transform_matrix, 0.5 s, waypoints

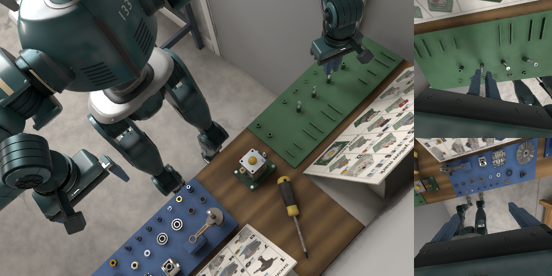R 348 -229 298, 0 0 -100, 0 -100 0, 110. L 410 400 83, 0 0 -100, -37 -93 0, 12. Base. Camera 692 -94 888, -42 14 -89, 66 72 -20
right matrix: 1.000 -0.001 0.000 0.348 -0.001 -1.000 0.001 -0.229 0.000 -0.001 -1.000 0.298; gripper: 0.110
left matrix: 0.928 -0.374 -0.004 0.410 -0.374 -0.928 -0.004 0.400 -0.002 0.005 -1.000 0.083; gripper: 0.012
base: 0.000 0.000 0.000

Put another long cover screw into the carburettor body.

left matrix: 0.924 -0.382 -0.004 0.410 -0.382 -0.924 -0.004 0.404 -0.002 0.005 -1.000 0.079; gripper: 0.015
